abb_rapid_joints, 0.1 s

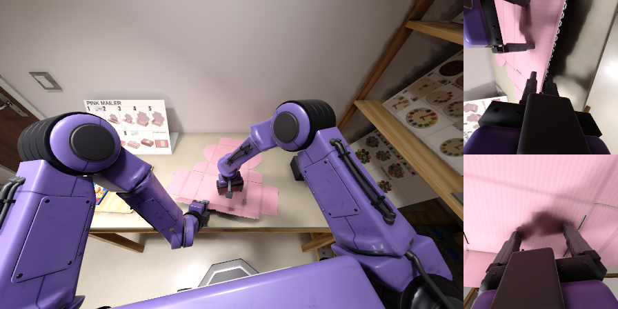R joints 117 -10 21 93 -22 -33 55, 470 -65 15, 0 0 -100, -1 -100 0, 89. L joints 120 -7 25 132 -149 -66 86, 397 55 54, 64 -27 -72, -67 27 -69, 19. Torso joints 785. Base. Camera 124 -13 697, 63 -11 -76, -17 -99 0
T_ROB_R: MoveAbsJ [117.2,-10.1,20.8,92.8,-22.5,-32.7,55.0], vmax, fine, tool0;
T_ROB_R: g_MoveTo 89.2;
T_ROB_L: MoveAbsJ [120.4,-7.3,25.2,132.4,-149.2,-65.8,86.1], vmax, fine, tool0;
T_ROB_L: g_MoveTo 18.6;
Set_torso [785.2];
Set_base [0.0,0.0,0.0];

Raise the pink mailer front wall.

T_ROB_R: MoveAbsJ [116.5,-10.5,20.6,92.2,-22.5,-33.1,55.1], vmax, fine, tool0;
T_ROB_R: g_MoveTo 89.7;
T_ROB_L: MoveAbsJ [120.3,-7.6,25.2,130.5,-149.5,-63.3,85.1], vmax, fine, tool0;
T_ROB_L: g_MoveTo 17.3;
